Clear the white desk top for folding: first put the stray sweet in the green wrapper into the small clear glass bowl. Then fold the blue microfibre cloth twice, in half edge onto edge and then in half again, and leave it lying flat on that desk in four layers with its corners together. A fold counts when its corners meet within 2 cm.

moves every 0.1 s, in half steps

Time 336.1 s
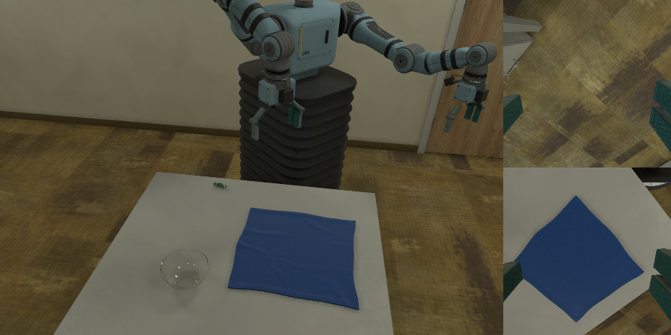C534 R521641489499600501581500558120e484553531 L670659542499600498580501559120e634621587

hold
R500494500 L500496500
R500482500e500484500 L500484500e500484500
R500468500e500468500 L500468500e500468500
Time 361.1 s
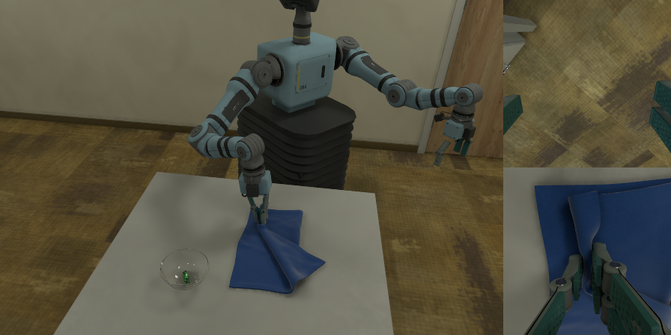C534 R510708479513599493597486479013e466668530 L670690542499600498580501559120e634652587

hold
hold
hold
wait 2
R498492501497500499500
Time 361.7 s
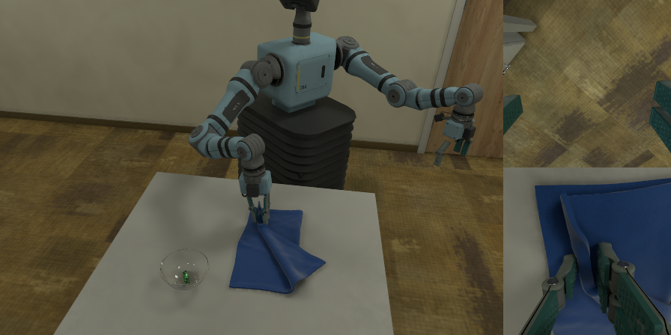C534 R510707479513599493597486479020e467668530 L670690542499600498580501559120e634652587

R497484499497498499509
R497470499496498500500
R501458497493496499516
R511454486490494498500
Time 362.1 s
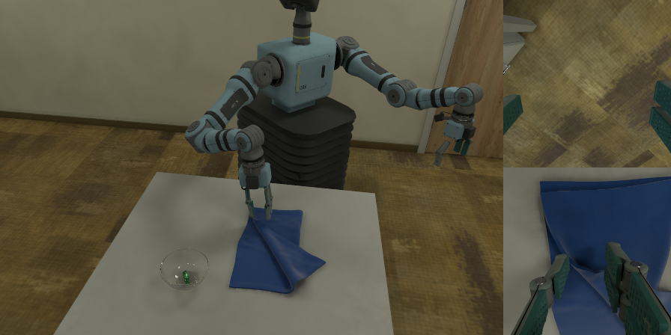C534 R510700478513598489597485482039e464664529 L670690542499600498580501559120e634652587

R526462472488492497505
R547476455486492498500
R563490443484492499500
R573498435485492501500
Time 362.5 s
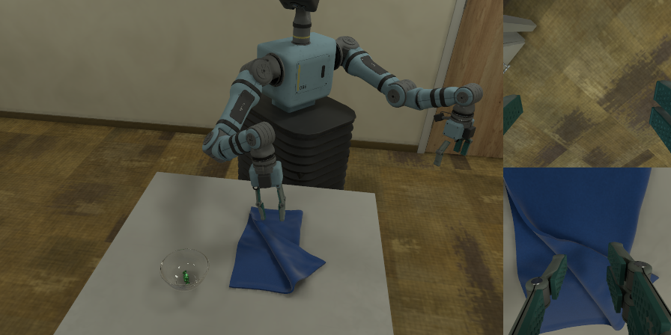C534 R520695468516597481598482490042e478670524 L670690542499600498580501559120e633652587

R578500436486492503500
R577504438487492506500
R576508441488492508505
R575510444492492511500
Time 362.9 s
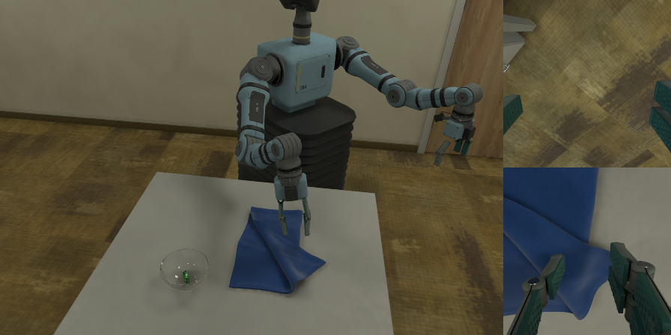C534 R536697454514596477599485497047e503671518 L670690542500600498580501559120e633652587

R571508445493494512500
R565510446493494512497
R558514450492494511500
R542522459492494511500
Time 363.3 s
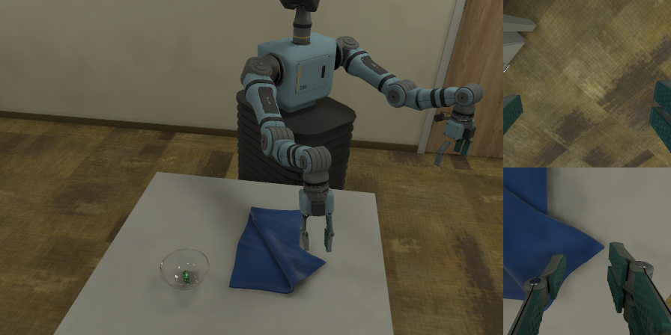C534 R549700443506597476600494502044e522661515 L670690542499600498580501559120e633652587

R527530473493496508500
R515534486494496505500
R506534495
R504526498496498502500
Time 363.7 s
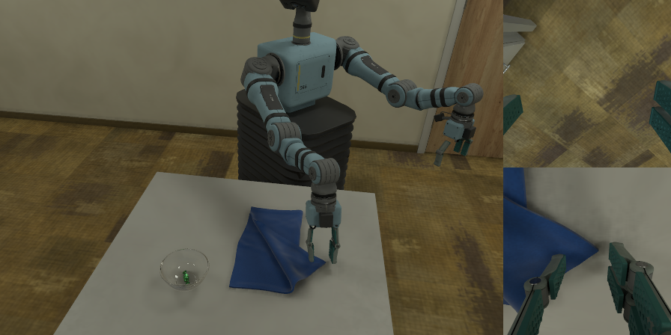C534 R551707441503596474600498504044e527656515 L670690542499600498580501559120e633652587

R503518501
hold
R500502500
hold
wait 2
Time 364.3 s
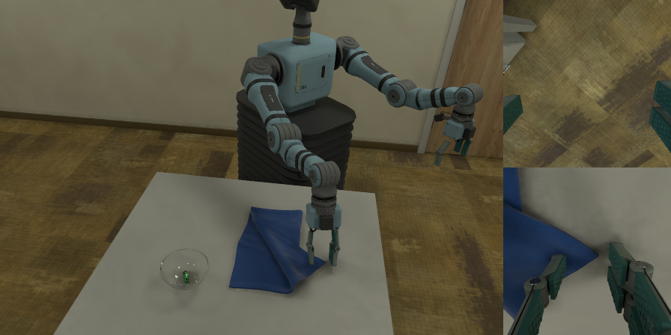C534 R552709441503596473600498504044e528658515 L670690542499600498580501559120e634652587

R500502500
R500504500
R499504498
R501504497
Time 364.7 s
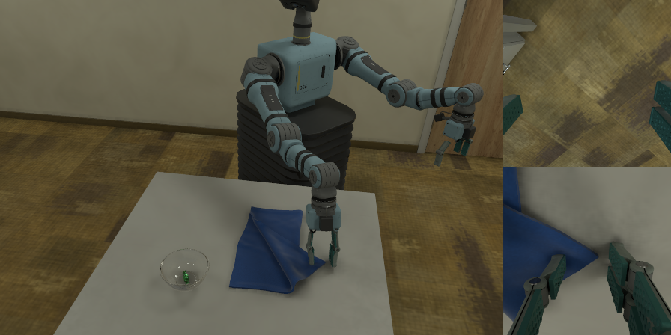C534 R551709440503596473600498504044e528658515 L670690542499600498580502559120e634652587

R501506497
R500506500501500502491
R496506500
R493506499500500500484
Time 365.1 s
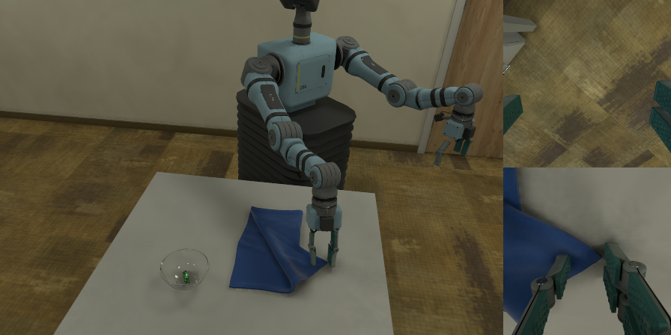C534 R552709440503596473600498504033e528656515 L670690542499600498580502559120e634652587

R488506499
R488506499500500500490
R488508499
R490506498501500502491
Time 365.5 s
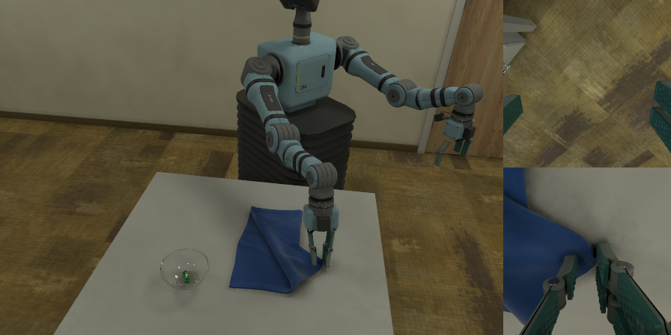C534 R550709440504596473600497504017e526658515 L670690542499600498580502559120e634652587

R488506499
R488506499499500503494
R488506499498500501495
R490506498
